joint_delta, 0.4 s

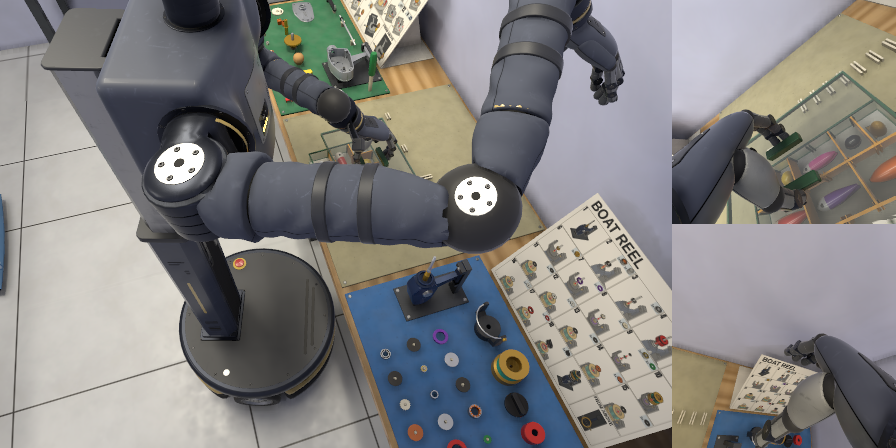R joints 101 16 -73 85 -116 97 -116, 592 -9 1282, 0 0 -100, 100 0 0, 96, tips 15 -12 123, 21 106 124, 4 106 125, -13 107 122, -28 104 102. L joints -11 33 -35 132 -14 -86 65, 348 195 865, 0 0 -100, -94 -35 0, 65, tips 15 -6 125, 24 -86 125, 6 -86 125, -10 -43 56, -22 -41 51. Torso joints 796. Base. Camera 229 -564 1764, 2 53 -85, 100 0 3

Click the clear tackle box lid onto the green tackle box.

Rt500500500 L472460437520412462516485t500482499i499507499m500510498r500501500l500500500 B500500500
